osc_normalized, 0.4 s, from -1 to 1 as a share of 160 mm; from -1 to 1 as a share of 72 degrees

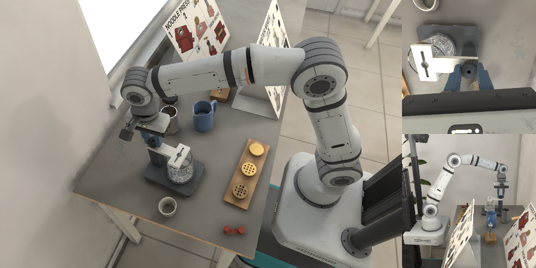R 594 163 154, 0 0 -100, 100 6 0, 27. Base. Camera 312 505 794, 21 -54 -82, -93 -37 1

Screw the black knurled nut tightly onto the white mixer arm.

[0.000, 0.000, 0.000, 0.000, -0.001, -0.633, 1.00, 0.000, 0.000, 0.000]
